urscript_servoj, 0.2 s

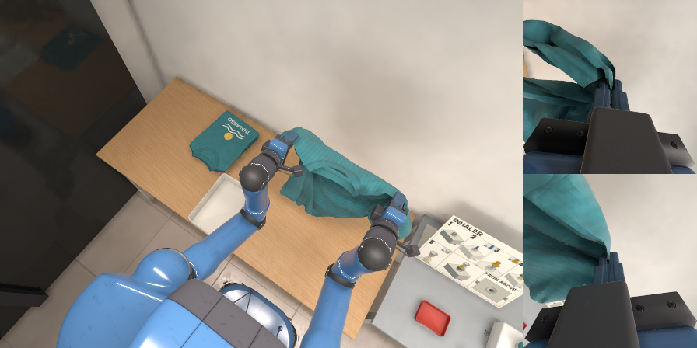R joints -7 53 130 -8 -113 -91, 618 -175 1563, 94 0 -34, 34 1 94, 3. L joints -6 53 130 -6 -113 90, 618 181 1563, 94 0 -34, 34 0 94, 7. Torso joints 845. Base. Camera 149 -31 2388, 34 24 -91, 57 -82 0
servoj([-0.1260, 0.9273, 2.2721, -0.1328, -1.9754, -1.5859]) # right
rq_move(248) # right
servoj([-0.1073, 0.9240, 2.2767, -0.1119, -1.9750, 1.5643]) # left
rq_move(236) # left
set_torso([0.845])
set_base([0.000, 0.000, 0.0000])

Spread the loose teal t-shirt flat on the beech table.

servoj([-0.1272, 0.9248, 2.2764, -0.1348, -1.9751, -1.5855]) # right
rq_move(255) # right
servoj([-0.1078, 0.9243, 2.2775, -0.1126, -1.9751, 1.5647]) # left
rq_move(240) # left
set_base([0.000, 0.000, -0.0001])
